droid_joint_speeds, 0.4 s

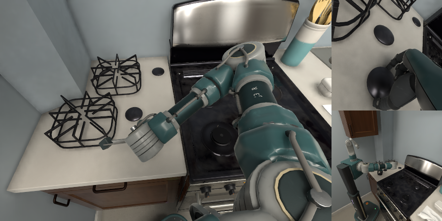R joints 81 45 -113 137 33 -97 124, 395 -120 14, 1 0 -100, 90 -43 1, 47, tips 15 2 124, 15 86 125, 6 43 69, -10 40 61, -21 40 55. Torso joints 755. Base. Head -31 52. Camera 117 -43 556, 53 -31 -79, -51 -86 0

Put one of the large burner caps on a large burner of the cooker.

[-0.14, -0.66, 0.15, -0.13, 0.20, -0.40, 0.35, 0.66, 0.000, 0.000, 0.000, -0.002, -0.003, 0.000, 0.000, 0.003, -0.005, 0.000, 0.000, 0.000, 0.000, 0.002, -0.002, 0.000, 0.000, 0.000, 0.000, 0.00, 0.00]
